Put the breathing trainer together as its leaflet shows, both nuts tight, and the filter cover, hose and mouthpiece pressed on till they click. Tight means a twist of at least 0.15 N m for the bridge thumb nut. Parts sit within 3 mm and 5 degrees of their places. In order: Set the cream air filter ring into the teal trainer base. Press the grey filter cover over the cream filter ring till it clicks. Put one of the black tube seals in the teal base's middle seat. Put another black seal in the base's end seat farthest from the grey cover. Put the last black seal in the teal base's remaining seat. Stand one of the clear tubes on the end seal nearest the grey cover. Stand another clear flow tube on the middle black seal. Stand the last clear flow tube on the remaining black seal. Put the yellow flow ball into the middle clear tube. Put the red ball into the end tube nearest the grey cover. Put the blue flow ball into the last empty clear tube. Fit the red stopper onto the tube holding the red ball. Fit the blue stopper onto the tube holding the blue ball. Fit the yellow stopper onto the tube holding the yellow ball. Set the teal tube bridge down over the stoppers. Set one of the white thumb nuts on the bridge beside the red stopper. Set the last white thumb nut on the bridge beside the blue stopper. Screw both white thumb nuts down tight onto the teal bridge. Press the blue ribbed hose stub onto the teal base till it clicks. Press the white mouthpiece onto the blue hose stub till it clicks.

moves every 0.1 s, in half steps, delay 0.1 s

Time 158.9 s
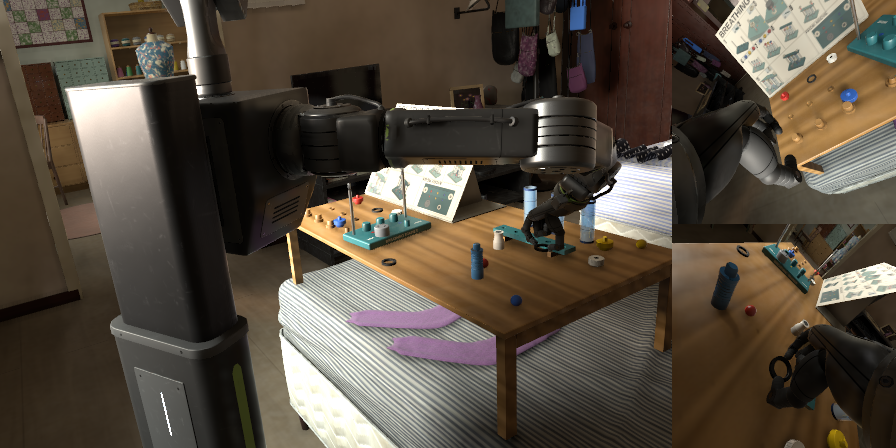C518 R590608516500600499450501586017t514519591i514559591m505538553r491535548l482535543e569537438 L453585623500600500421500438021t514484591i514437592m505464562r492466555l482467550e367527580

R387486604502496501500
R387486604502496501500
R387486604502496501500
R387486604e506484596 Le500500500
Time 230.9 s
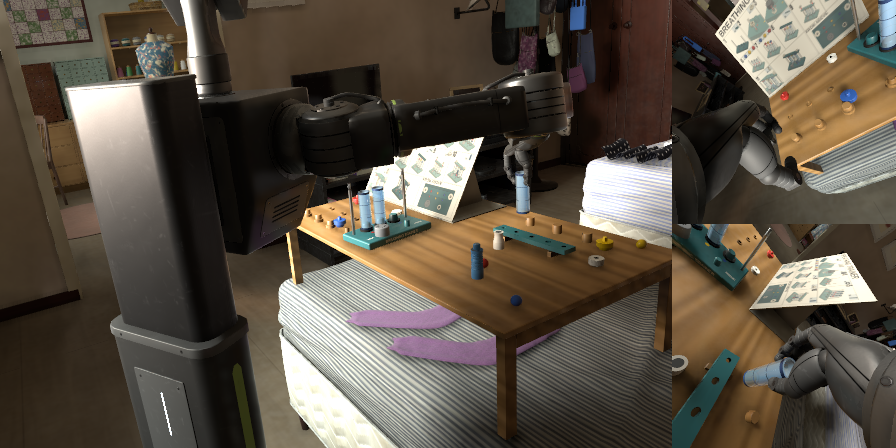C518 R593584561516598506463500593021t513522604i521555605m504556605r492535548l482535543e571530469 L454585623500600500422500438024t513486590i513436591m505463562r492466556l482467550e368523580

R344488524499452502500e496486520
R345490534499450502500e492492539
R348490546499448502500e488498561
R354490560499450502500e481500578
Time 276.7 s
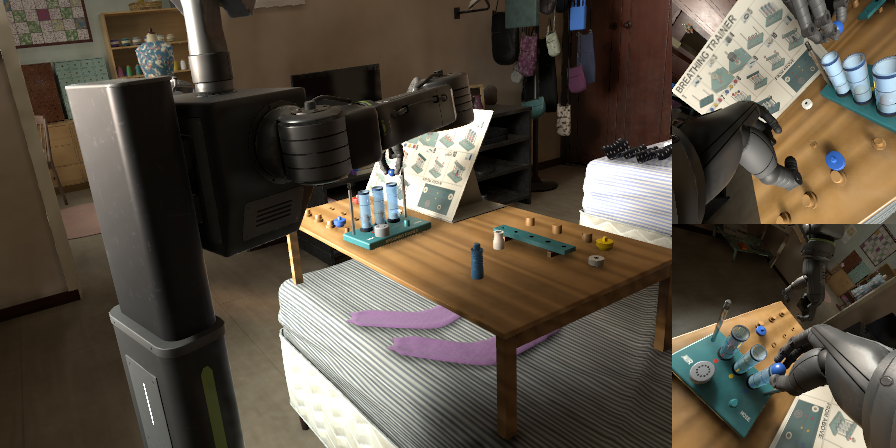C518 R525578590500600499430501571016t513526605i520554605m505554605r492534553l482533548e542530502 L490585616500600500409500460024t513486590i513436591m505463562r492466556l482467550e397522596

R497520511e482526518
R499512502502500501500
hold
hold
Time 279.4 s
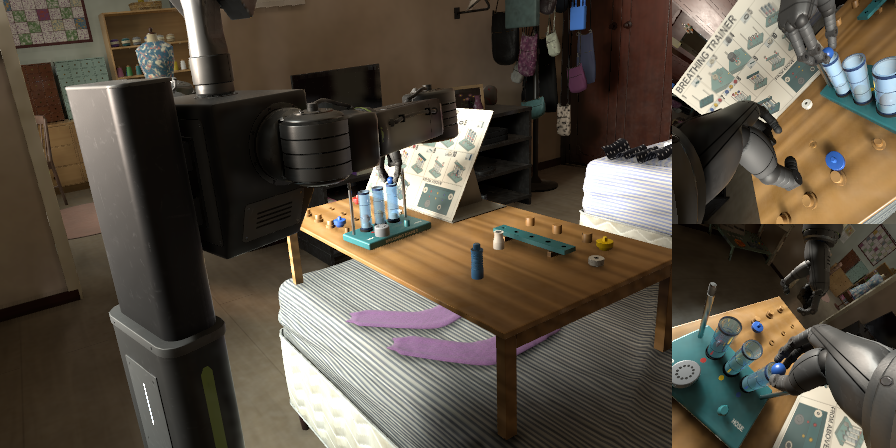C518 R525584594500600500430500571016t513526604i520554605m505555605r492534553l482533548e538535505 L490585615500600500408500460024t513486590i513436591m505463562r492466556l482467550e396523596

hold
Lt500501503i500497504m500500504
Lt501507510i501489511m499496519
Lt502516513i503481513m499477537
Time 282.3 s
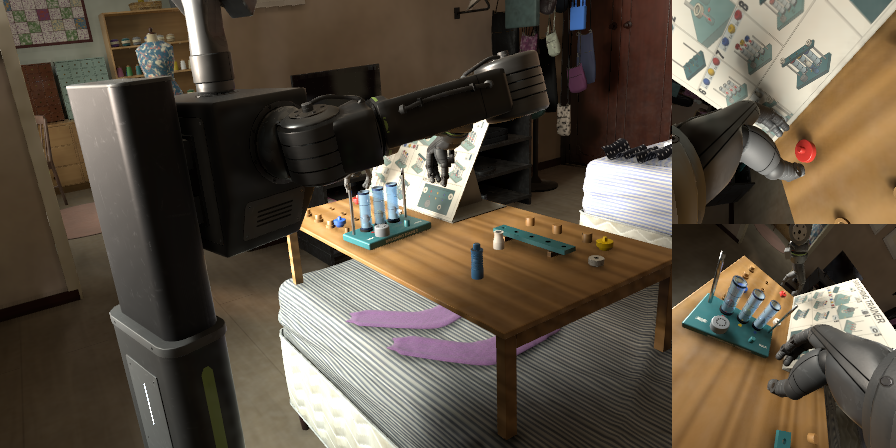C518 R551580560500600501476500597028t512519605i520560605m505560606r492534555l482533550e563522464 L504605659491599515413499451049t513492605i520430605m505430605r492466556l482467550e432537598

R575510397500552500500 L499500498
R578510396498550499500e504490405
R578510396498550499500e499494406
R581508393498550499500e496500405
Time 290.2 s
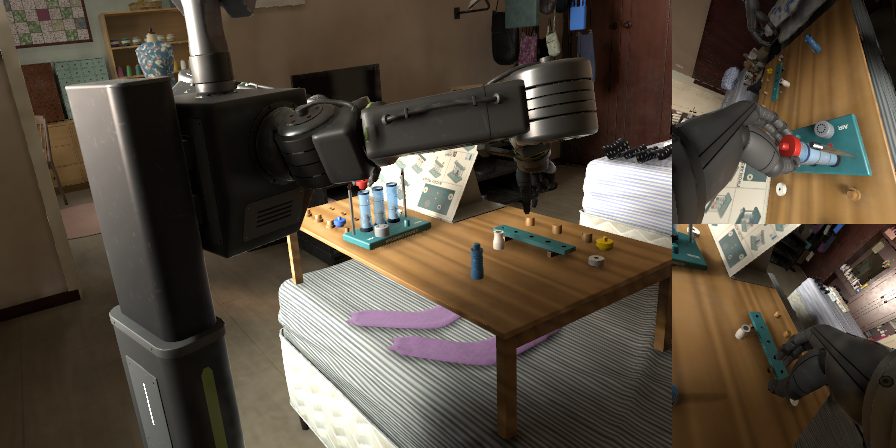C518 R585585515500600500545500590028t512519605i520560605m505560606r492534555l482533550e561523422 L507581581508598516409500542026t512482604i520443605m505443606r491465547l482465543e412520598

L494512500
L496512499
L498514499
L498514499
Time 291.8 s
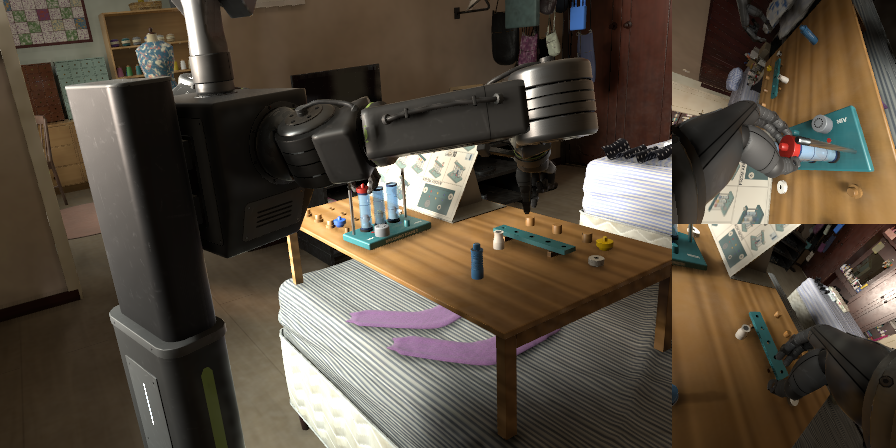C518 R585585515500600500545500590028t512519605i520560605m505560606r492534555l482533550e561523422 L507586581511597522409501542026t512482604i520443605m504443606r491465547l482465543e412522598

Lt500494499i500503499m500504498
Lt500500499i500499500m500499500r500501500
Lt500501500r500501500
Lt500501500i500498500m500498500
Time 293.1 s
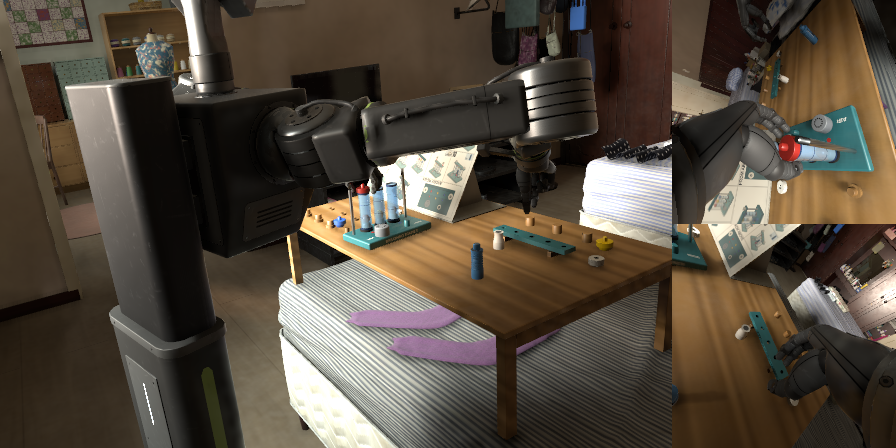C518 R585585515500600500545500590028t512519605i520560605m505560606r492534555l482533550e561523422 L507586582511597522409501542044t512489604i520433605m505432605r491466552l482467547e412522598

L498448501498490501500t500501500i500499500m500499500r500500502l500500501
L493442510496478501500t500503501i500497501m500497500l500500501
L486444519493466502500r500500502l500500501
L481458530489458503500i500499500l501500501
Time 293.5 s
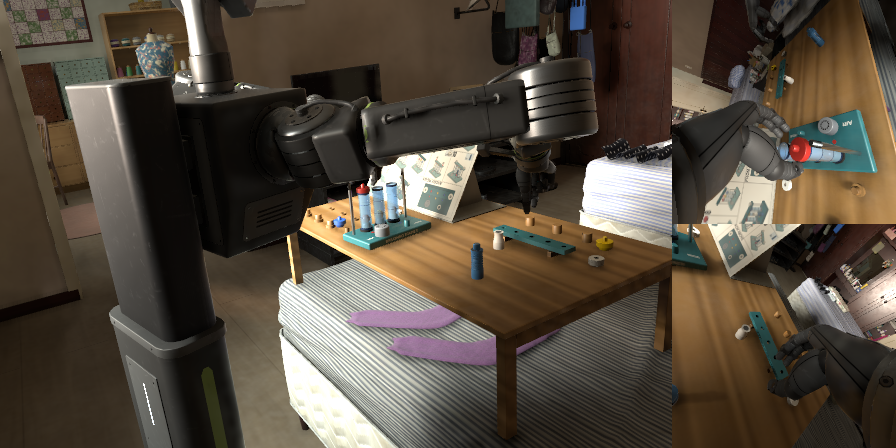C518 R585585515500600500545500590028t512519605i520560605m505560606r492534555l482533550e561523422 L507579582510597522407501538046t512490604i520432605m505431605r492466554l481467548e410519598

L476478539489454503500l501500501
L472494544487452502500e478496496
L471506546487450502500l500500501
L472512544487450500500
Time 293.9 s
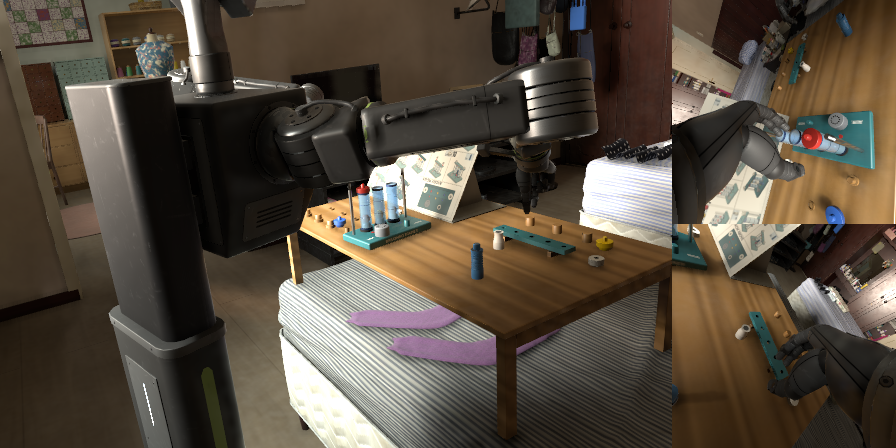C518 R585585515500600500545500590028t512519605i520560605m505560606r492534555l482533550e561523422 L504575586505598518402502518049t512492605i520431605m505430605r492466556l482467549e406518597

L475514541487450500500
L476518539488450498500
L476520539488450498500
L476522537488450498500
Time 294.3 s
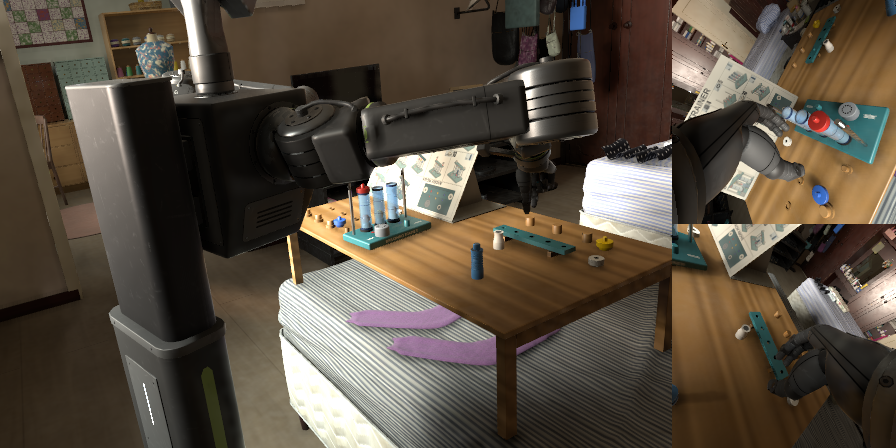C518 R585585515500600500545500590028t512519605i520560605m505560606r492534555l482533550e561523422 L500577593500599512400501492049t512492605i520431605m505430605r492466556l482467550e403519597

L474524536489450497500
L477524535489450497500
L477526533489450495500
L477528533489450495500
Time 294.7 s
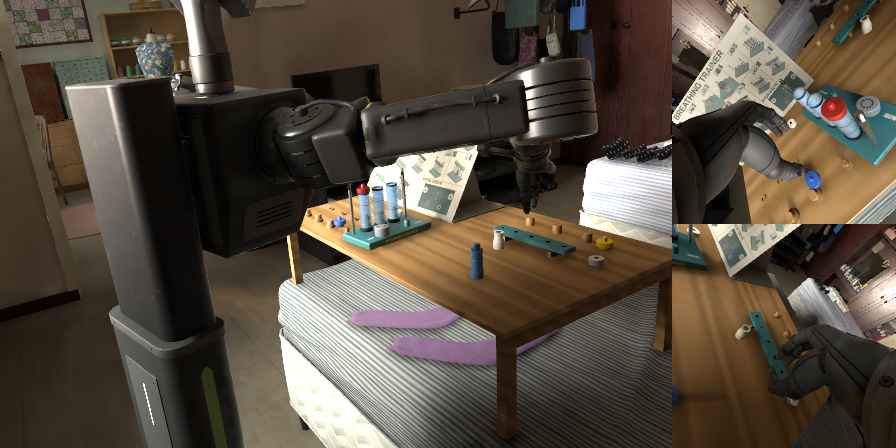C518 R585585515500600500545500590028t512519605i520560605m505560606r492534555l482533550e561523422 L496580599499600505406501465049t512492605i520431605m505430605r492466556l482467550e401522597

L478532531490450493500e496512501
L479534529490452493500
L480536525492452491500
L482540524492452491500
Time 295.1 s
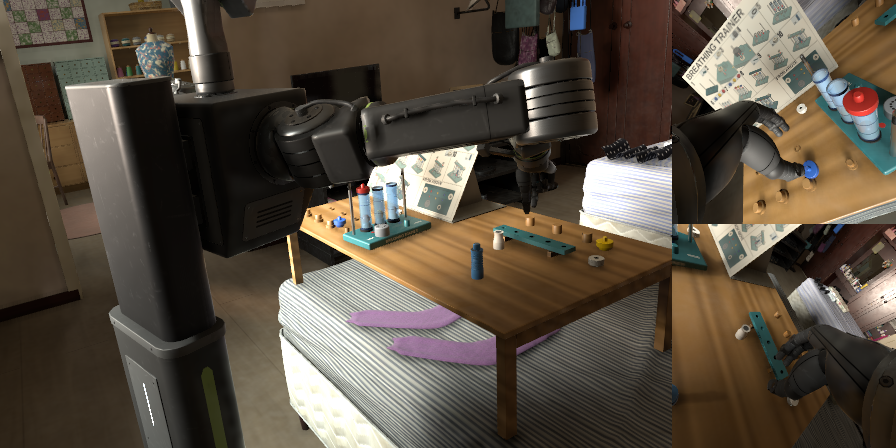C518 R585585515500600500545500590028t512519605i520560605m505560606r492534555l482533550e561523422 L493585604502600498419501442049t512492605i520431605m505430605r492466556l482467550e399524597

L483544522492450491500
L485548521492450491500
L487550517493450489500
L488552511495454490500
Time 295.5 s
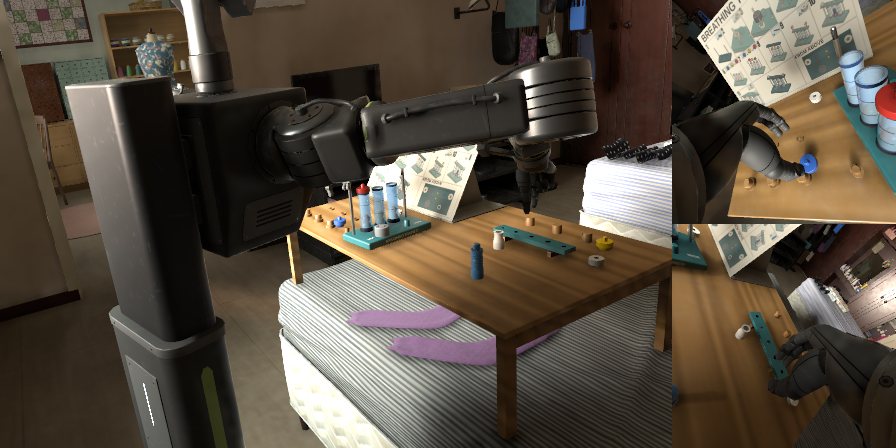C518 R585585515500600500545500590028t512519605i520560605m505560606r492534555l482533550e561523422 L491592608508600494439500421049t512492605i520431605m505430605r492466556l482467550e400528597

L489550507495460490500
L493546502496468493500
L496542501497478495500
L498534499499486496500e517510505
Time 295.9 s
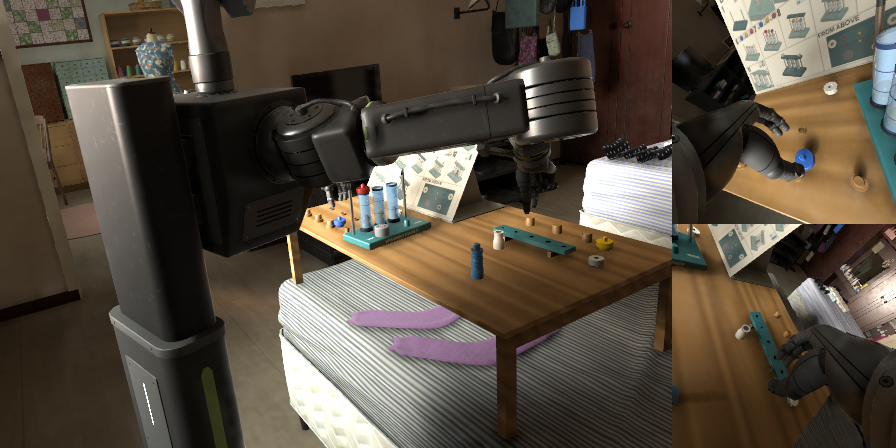C518 R585585515500600500545500590028t512519605i520560605m505560606r492534555l482533550e561523422 L489600610514599494459500409049t512492605i520431605m505430605r492466556l482467550e401532598

L498526499501492498500
L498518499
hold
hold
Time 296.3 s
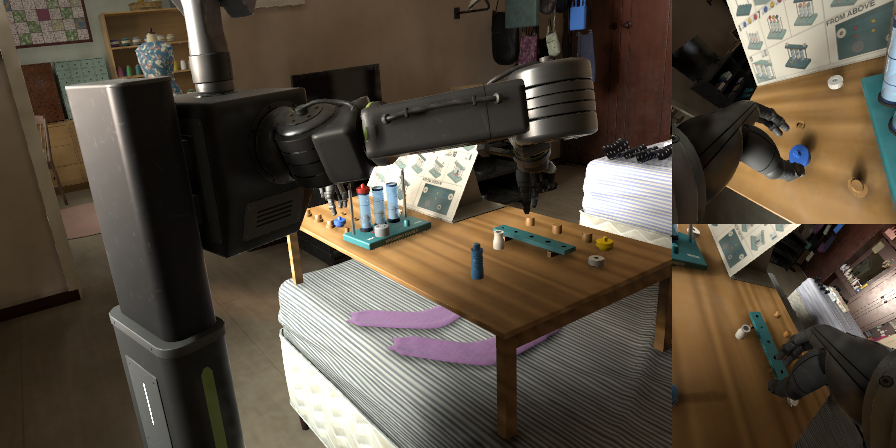C518 R585585515500600500545500590028t512519605i520560605m505560606r492534555l482533550e561523422 L490605610516598494465500406049t512492605i520431605m505430605r492466556l482467550e404533598

hold
hold
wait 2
L497510497
L497522495
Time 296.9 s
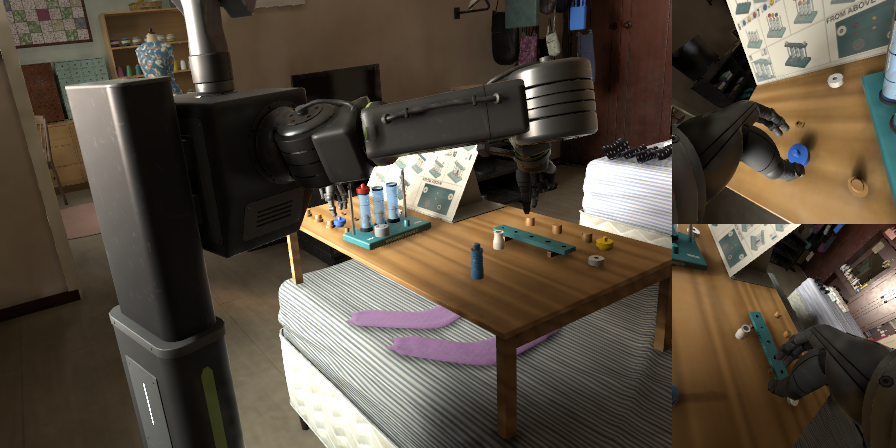C518 R585585515500600500545500590028t512519605i520560605m505560606r492534555l482533550e561523422 L489606610516599494465500406049t512492605i520431605m505430605r492466556l482467550e404533598

L497534495
L497540495
L497536497
L498526499
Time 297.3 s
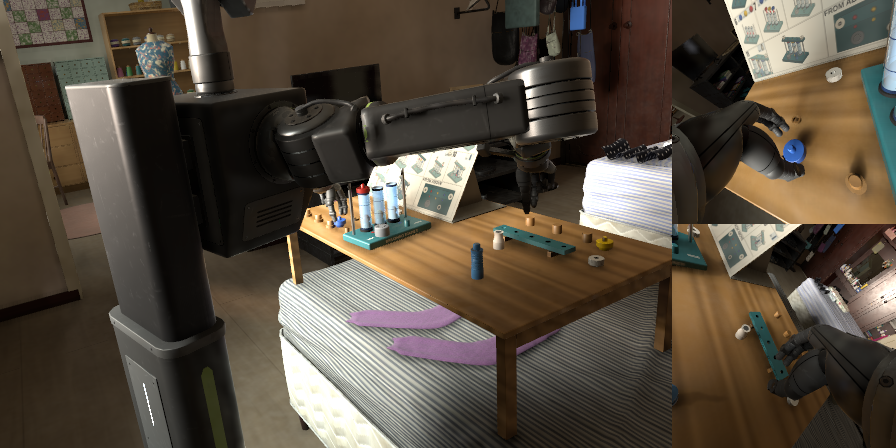C518 R585585515500600500545500590028t512519605i520560605m505560606r492534555l482533550e561523422 L489610609516599494465500406049t512492605i520431605m505430605r492466556l482467550e405535598

L498516499
hold
hold
Lt500499500i500503500m500503500
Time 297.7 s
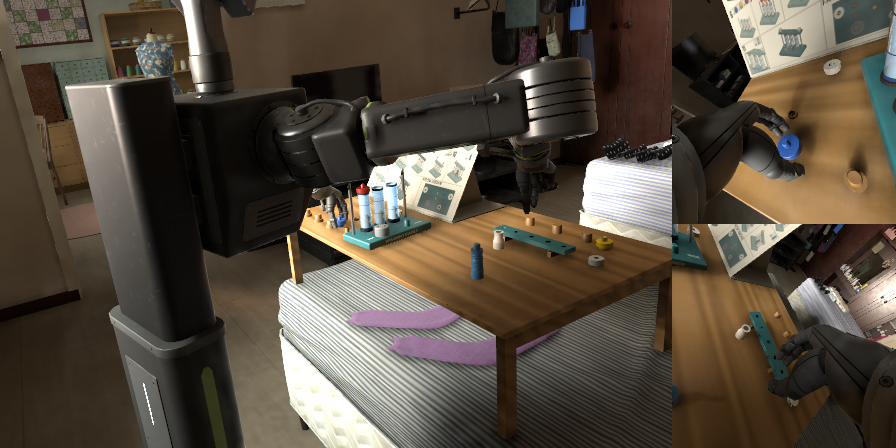C518 R585585515500600500545500590028t512519605i520560605m505560606r492534555l482533550e561523422 L489613609516599494465500406049t512492605i520431605m505430605r492466556l482467550e406537598

Lt500497500i500505500m500505500
Li500505500m500505500
Lt500496500i500505500m500505500
Lt500496500i500505500m500505500
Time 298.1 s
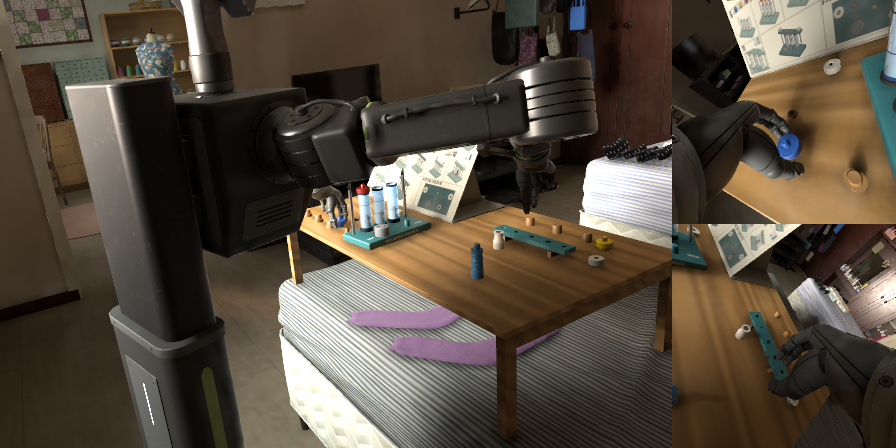C518 R585585515500600500545500590028t512519605i520560605m505560606r492534555l482533550e561523422 L489614609516599494465500406043t513490605i520435605m505434605r492466556l482467550e406537598

Lt500496500i500505500m500505500
Lt500495500i500505500m500505500
Lt500495500i500505500m500505500
Lt500494500i500505500m500505500
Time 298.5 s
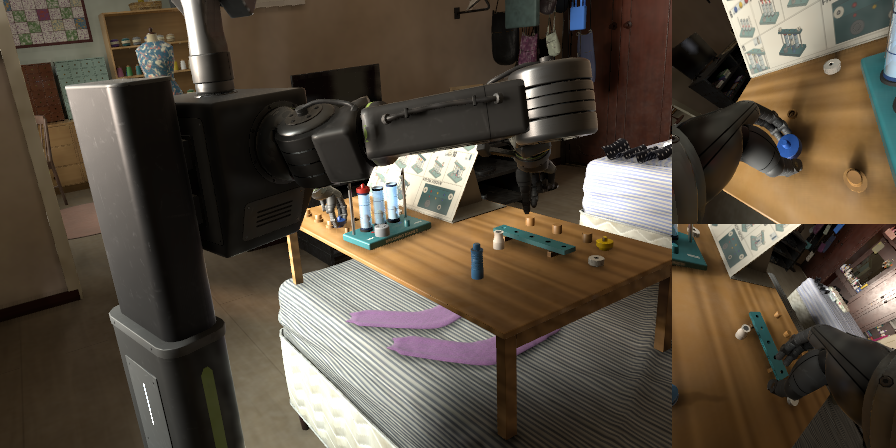C518 R585585515500600500545500590028t512519605i520560605m505560606r492534555l482533550e561523422 L489614609516599494465500406032t513485605i520441605m505440605r492466556l482467550e406537598

Lt500499500i500501500m500505500
Lt500493498i500503499m500502499r500500499
Lt501487497i499505498m500504498r500500498l500500498
L499498498t501483496i499507498m500505497r500500497
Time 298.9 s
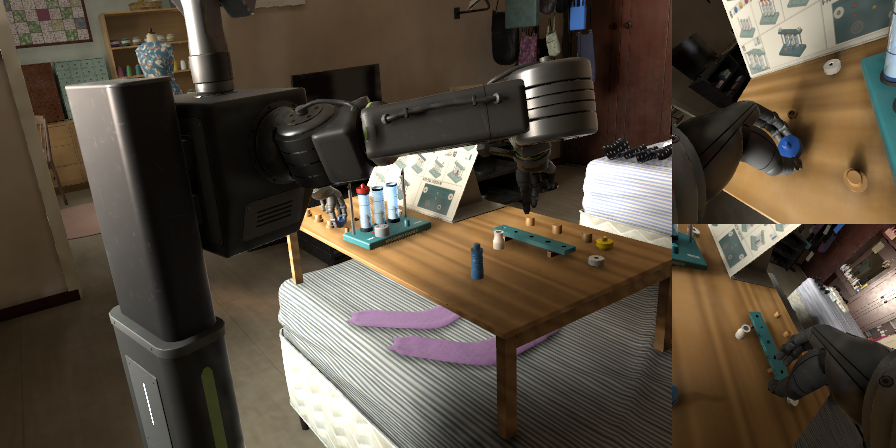C518 R585585515500600500545500590028t512519605i520560605m505560606r492534555l482533550e561523422 L489614609516599494465500406028t512484605i520443606m505443606r492466556l482467550e406537598

L499490498m499507497l501500498
L499480498r500500498l501499498
L501462498t502486497r500500498
L505444497r500500498l500500498
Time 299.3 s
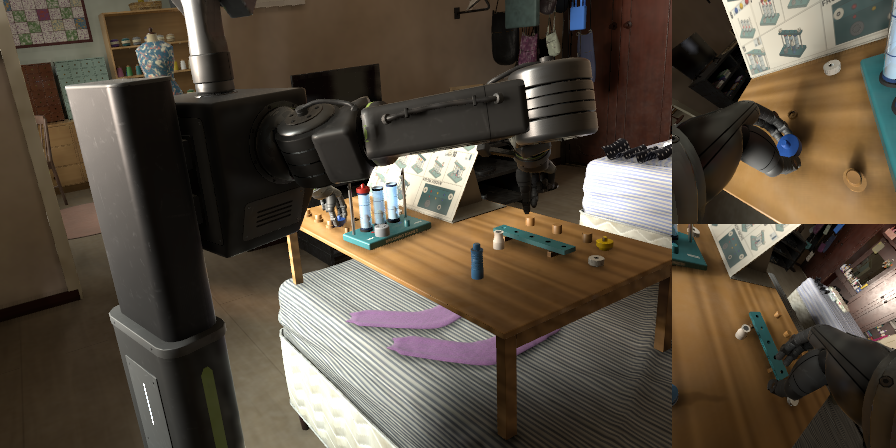C518 R585585515500600500545500590028t512519605i520560605m505560606r492534555l482533550e561523422 L489613609516599494465500406027t512482604i520443605m505443605r492466553l482466547e405537598

Re501502502 L519422491500496500500e508464502
L536406484t501486497r500500498l500500498e524458503
L560398474500494500500e553454506
L579400466500492500500r500499498l500499498e578456505
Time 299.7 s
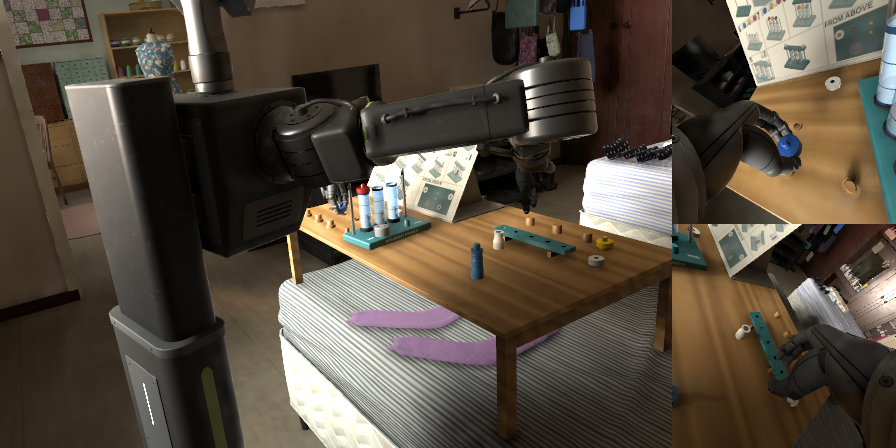C518 R585585515500600500545500590028t512519605i520560605m505560606r492534555l482533550e561523422 L492603608517598495466501406027t513482604i520443605m505443605r492467550l482466545e405533598

L596406458500490500500e597452502
L604416454500490500500e619438492
L604426454500492500500r500499499e618426484
L597434456500494500500e614426474
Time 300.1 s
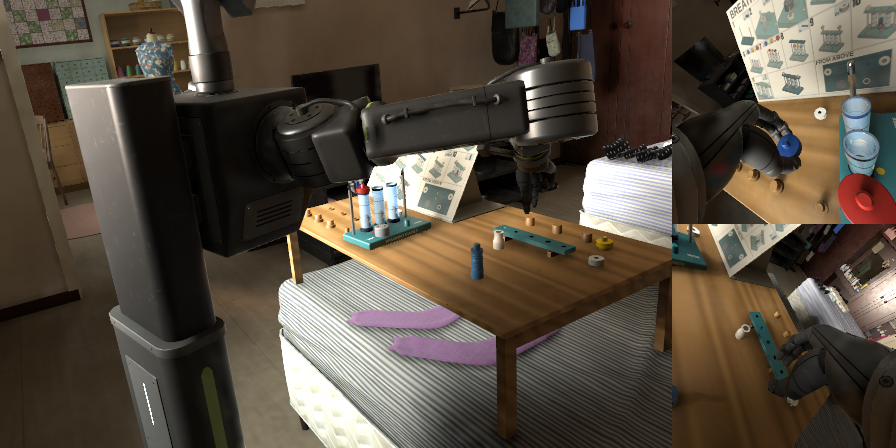C518 R585585515500600500545500590028t512519605i520560605m505560606r492534555l482533550e561524422 L505588603517598495470500405027t513482604i520443605m505443605r492466549l482465543e419525599

L584450463500494500500e601436470
L573464468e587450470
L553484476m501506498r500499499e568470475
L536502484
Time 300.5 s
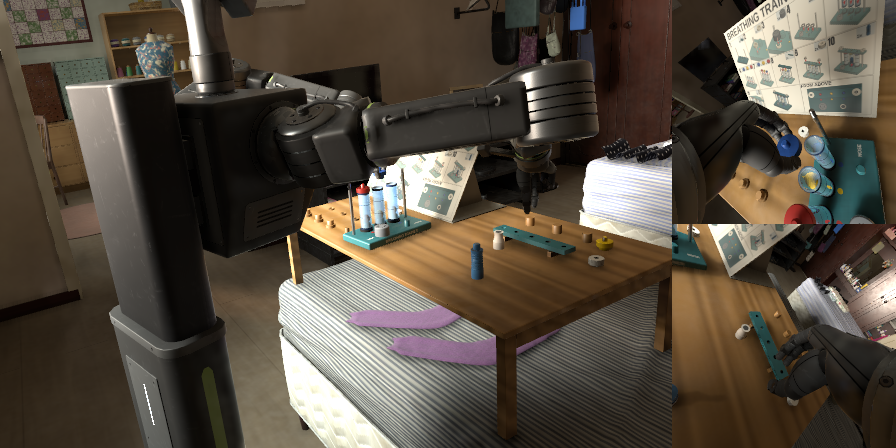C518 R585585515500600500545500590028t512519605i520560605m505560606r492534555l482533550e561524422 L519580597516599495473500404027t513482604i520443605m505443605r492465548l482465543e435515595

L519512491
L507514496
hold
L498504499
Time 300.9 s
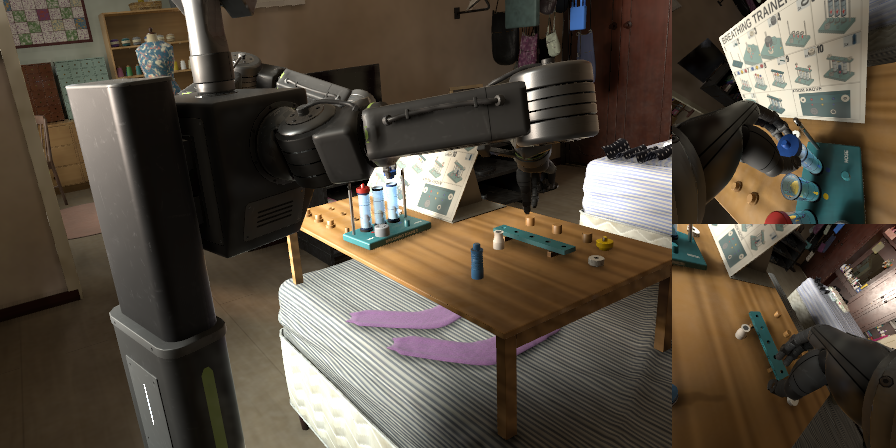C518 R585585515500600500545500590028t512519605i520560605m505560606r492534555l482533550e561524422 L524580595516599496474500404027t513482604i520443605m506443605r492464547l482465543e440513593

hold
hold
L498500499
hold
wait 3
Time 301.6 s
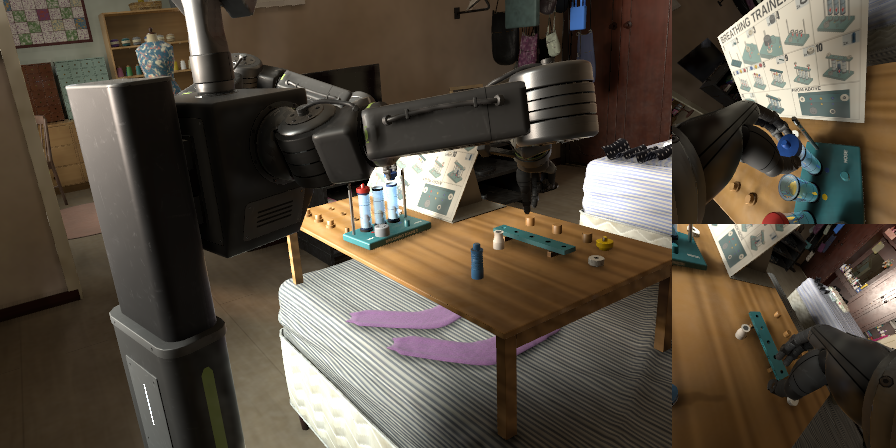C518 R585585515500600500545500590028t512519605i520560605m505560606r492534555l482533550e561524422 L524581595517598496474500404027t513482604i520443605m506443605r492464547l482465543e441514593

L496500501
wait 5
L498502499
L498504499
L498506499
L496508499
L496510499
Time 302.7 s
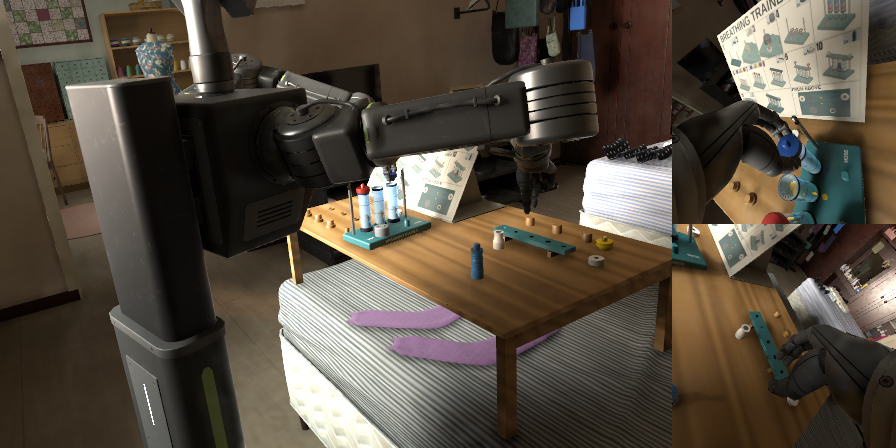C518 R585585515500600500545500590028t512519605i520560605m505560606r492534555l482533550e561524422 L524582595517598496474500404027t513482604i520443605m506443605r492464547l482465543e441514593

L496510499
L498512501
L498512499
L498512499
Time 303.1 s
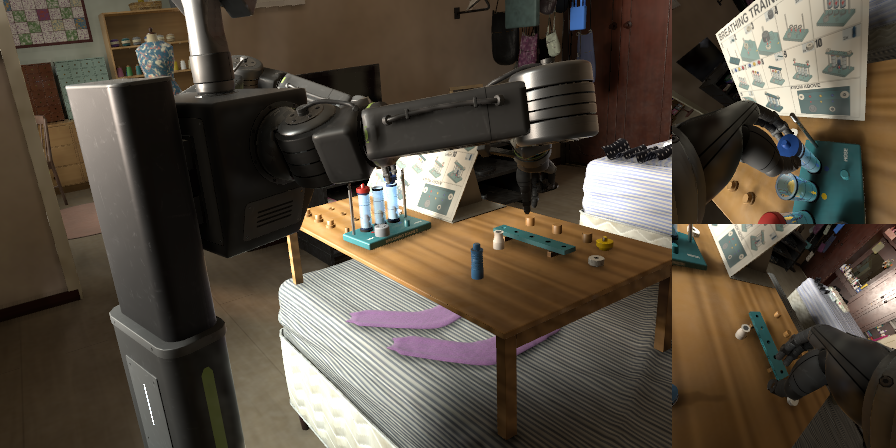C518 R585585515500600500545500590028t512519605i520560605m505560606r492534555l482533550e561524422 L524584595517598496474500404027t513482604i520443605m506443605r492464547l482465543e441515593

L498512499
L498512499
L496510499
hold
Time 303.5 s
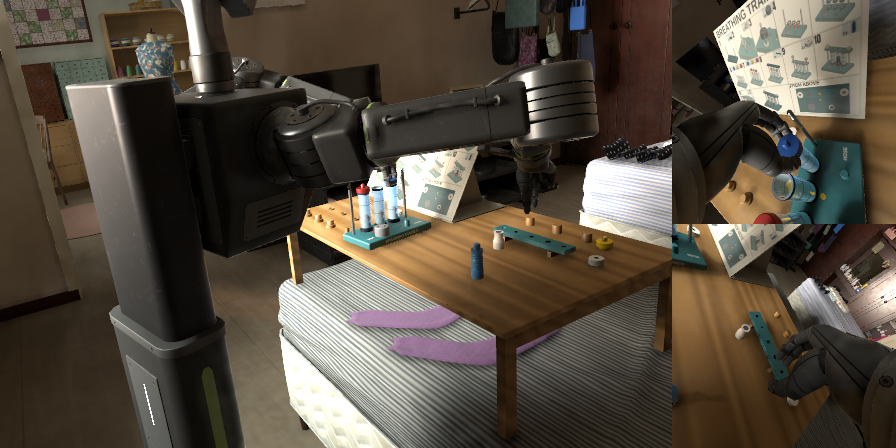C518 R585585515500600500545500590028t512519605i520560605m505560606r492534555l482533550e561524422 L524586595517598496474500404027t513482604i520443605m506443605r492464547l482465543e441516593

L496504499
L498498499
hold
hold
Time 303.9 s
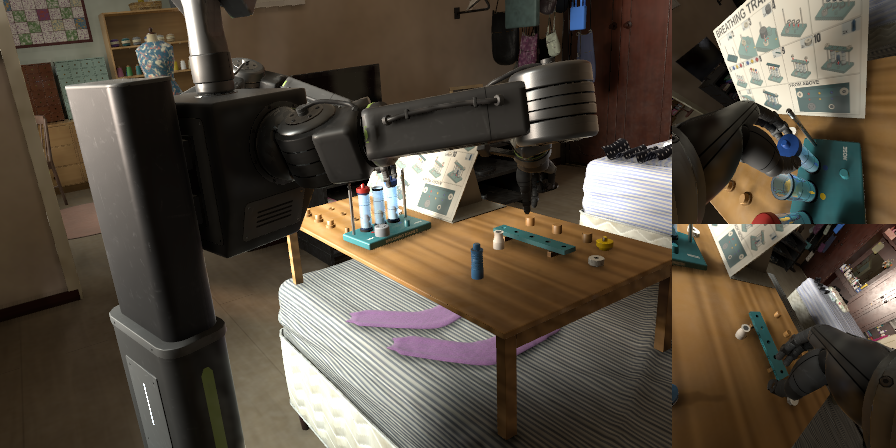C518 R585585515500600500545500590028t512519605i520560605m505560606r492534555l482533550e561524422 L524586595517598496474500404027t513482604i520443605m506443605r492464547l482465543e441517593

hold
hold
hold
R508494502t500497500i500503500m500503500 Lt501491498i499505499m499504499
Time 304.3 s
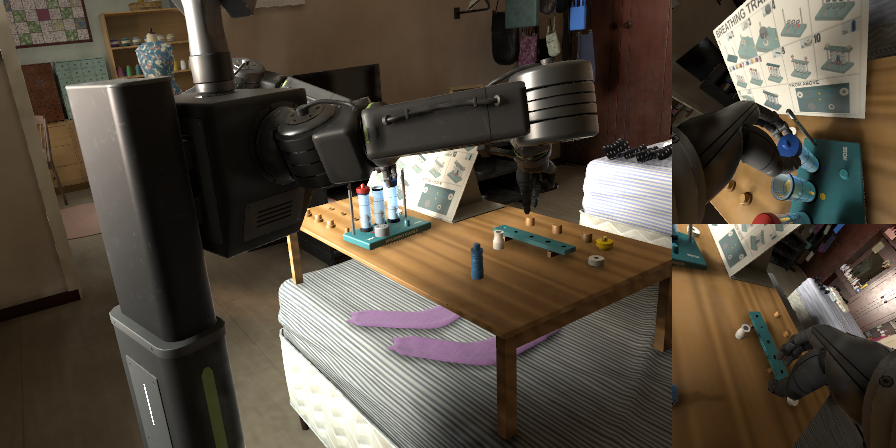C518 R585585515500600500545500590028t512519605i520560605m505560606r492534555l482533550e561524422 L524586595517598496474500404027t513482604i520443605m506443605r492464547l482465543e441517593

R521494506500504500500t500491500i500509500m500509500 Lt500498500i500501500m500501500
R546502514500510500500t500490500i500509500m500510500 L496490501t500501500i500499500m500499500
R572516524500518500500 L496478501t500501500i500498500m501499500
R599534532500528500500 L489458503500504500500t500502500i500498500m500498500
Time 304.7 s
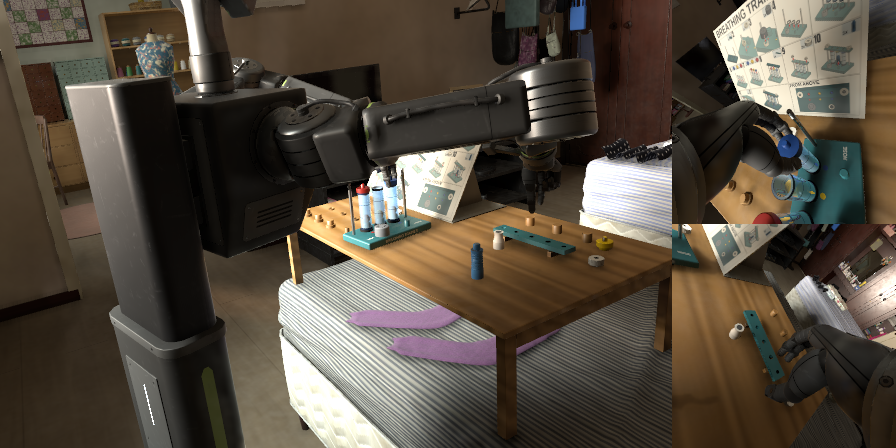C518 R588584516500600500546500589043t512512605i520567606m505568606r492534555l482533550e562523423 L524586595517598496474500404029t513484605i520442605m506442605r492464547l482465543e441517593

R618546538501536498500 L479442506501510502500t500502500i500497500m500497500
R628554541501542498500e517520603 L459434512501522504500t500506500i500493500m500492500r500500501l500500501
R630558541501542496500e513528615 L436436518503534505500t500504500i500493500r500501504l500501503
R620556539501540496500 L420442522502542507500r500501503
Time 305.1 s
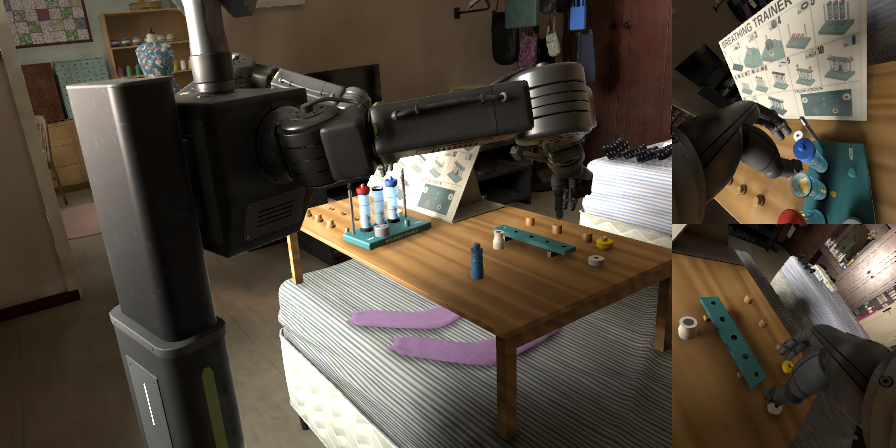C518 R607592522499600500562501578049t512509605i520569605m505570606r492534555l482533550e565525435 L521577596515599495467500405039t512488605i520436605m506436605r492464548l482465544e437513594

R608554535501536496500 L413448524504548507500m499498500r500501505l501502503
R588550527501528496500 L415452524504548507500r500501504l501501503
R569544521501520496500 L416456522504550507500r500501504l501501502
R544538513 L418458521504550507500e389504493
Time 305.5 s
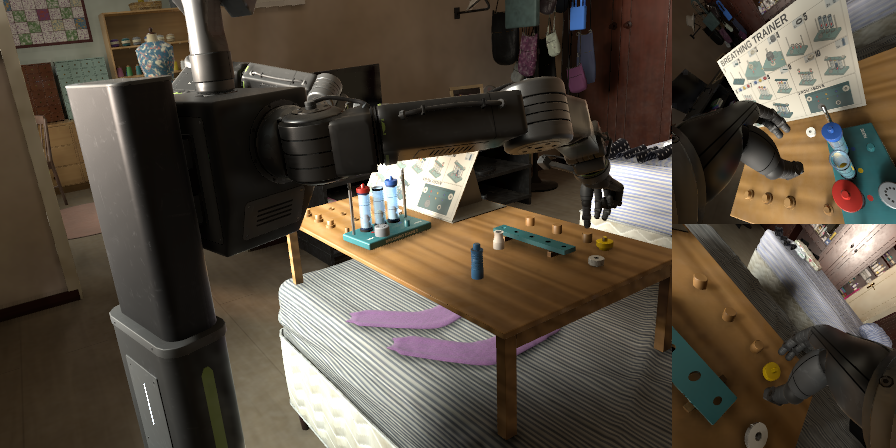C518 R624600527499600500575501566049t512509605i520569605m505570606r492534555l482533550e566531452 L508569600510599494445501416044t512489605i520433605m505433605r492466554l482467548e419511596

R525528508 L418458521504550507500l500500501
L418458521506550506500l500500501
L418458521506550506500l500500501
L418458521506548506500l500500501
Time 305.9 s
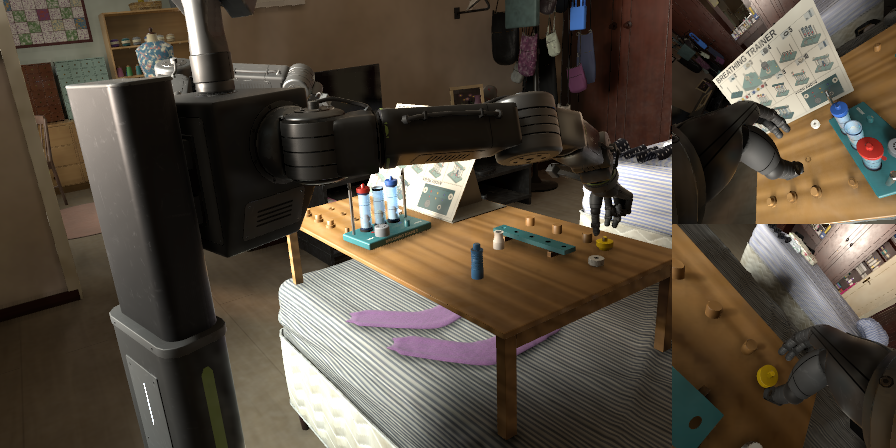C518 R628605528500600500577500563049t512509605i520569605m505570606r492534555l482533550e565537458 L495563603505600495425501434044t512489605i520433605m505433605r492466555l482467549e402512595

R499500498 L418458521507548504500
L423460520507544504500
L427462520505538504500
L437468516505532504500
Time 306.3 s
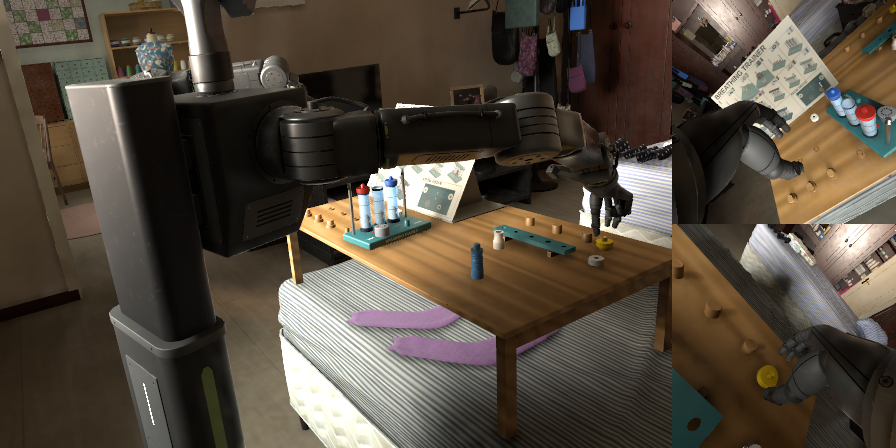C518 R628605529500600500577500563049t512509605i520569605m505570606r492534555l482533550e565537459 L483557607502600498411501454044t512489605i520433605m505433605r492466555l482467550e387517592

L448474513503524503500
L462480509504518501500
L473486506
L482492503502506501500
